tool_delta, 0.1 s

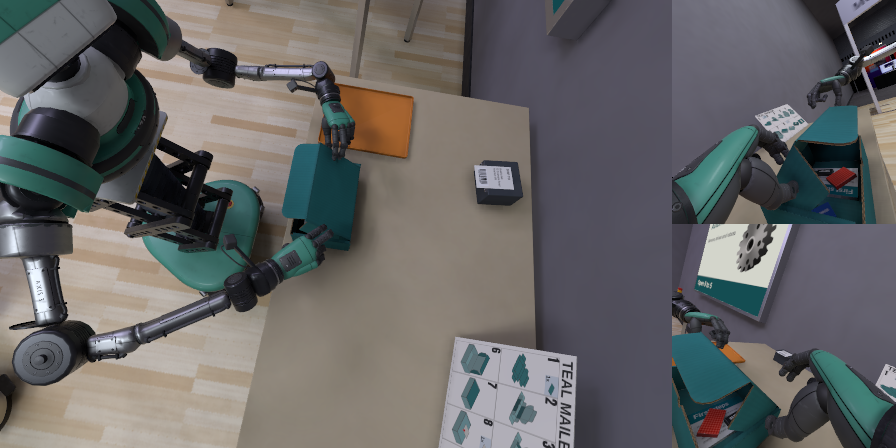R -15 794 238, 34 78 52, 79 -54 29, 58, tips 15 10 124, 24 83 126, 6 83 125, -10 40 66, -21 39 60. L 36 838 503, 1 72 -69, -40 64 66, 32, tips 15 -24 125, 23 -72 126, 6 -70 125, -10 -40 66, -21 -39 60. Base. Camera 1756, 5 94 33, 100 -5 0

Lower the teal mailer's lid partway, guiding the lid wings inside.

R507503480508491511499t500500500i500500500m500499500r500500500l500500500 L499501501500500500485t501498500i500507499m500501500r500500500l500500500 B500500500
